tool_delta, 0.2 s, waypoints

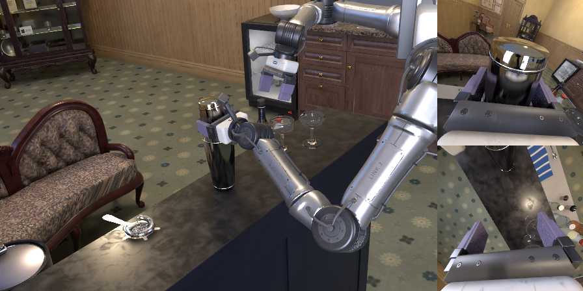R 127 471 1297, -32 93 -18, -48 0 87, 94. L -61 504 1193, -64 0 76, 76 -14 64, 80. Base. Camera 734, -4 44 90, 100 9 0

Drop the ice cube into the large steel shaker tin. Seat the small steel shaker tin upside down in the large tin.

R500500500 L496505500500501507490 B500500500
